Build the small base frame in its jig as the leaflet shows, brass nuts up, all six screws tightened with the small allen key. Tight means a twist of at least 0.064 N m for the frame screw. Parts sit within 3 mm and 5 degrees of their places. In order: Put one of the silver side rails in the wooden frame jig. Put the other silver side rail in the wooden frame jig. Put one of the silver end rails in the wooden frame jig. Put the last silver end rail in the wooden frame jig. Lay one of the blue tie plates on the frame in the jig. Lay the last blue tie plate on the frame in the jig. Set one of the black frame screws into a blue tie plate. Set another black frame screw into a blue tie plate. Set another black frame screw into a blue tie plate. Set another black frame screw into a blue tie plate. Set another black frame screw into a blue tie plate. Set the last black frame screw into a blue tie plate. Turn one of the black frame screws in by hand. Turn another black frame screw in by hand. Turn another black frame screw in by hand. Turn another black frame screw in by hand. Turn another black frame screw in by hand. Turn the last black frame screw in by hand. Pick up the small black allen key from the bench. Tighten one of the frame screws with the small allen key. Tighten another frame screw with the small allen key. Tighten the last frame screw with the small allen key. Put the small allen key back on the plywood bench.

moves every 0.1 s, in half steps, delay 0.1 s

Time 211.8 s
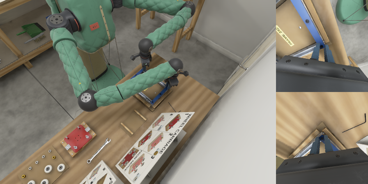C560 R551728392500600500539500408016e434687346 L511728429500600500478500598017e587677529

R498496502500390500500 L498496502500412500500
R498496500500390500500 L498498502500412500500
R498496500500392498500e504496502 L496498500500414500500
R498496500500390498500 L496498500500414500500
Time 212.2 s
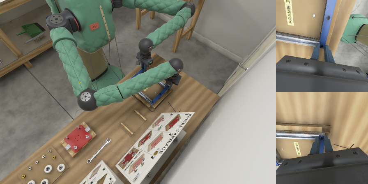C560 R551727392500600500593500464016e434684346 L511728429499600500424500565017e587677529

R498496500500388500500 L498496500500412498500e500504498
R498498502500388500500 L498496500500410498500
R498496502500390500500e508494504 L498496500500412500500
R498496502500390500500 L498498500500412500500
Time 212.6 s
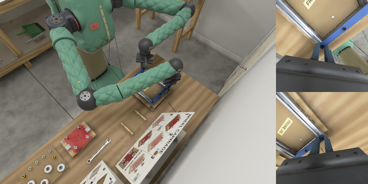C560 R551728392500600500591500543016e434683346 L511727429500600500400500506017e587677528

R498496500500390498500 L498498500500412500500e498506496
R498498502500390498500 L498498500500412500500
R498496500500398500500 L498496500500418500500
R498498502500434500500e508496504 L498496502500448500500
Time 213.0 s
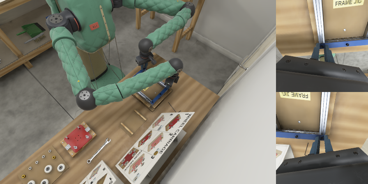C560 R551727392500600500532500595016e434681345 L511728429500600500417500445017e587678528

R498498500500476500500 L498496502500482500500
hold
hold
R498496502500500500490 L498498500500500500490
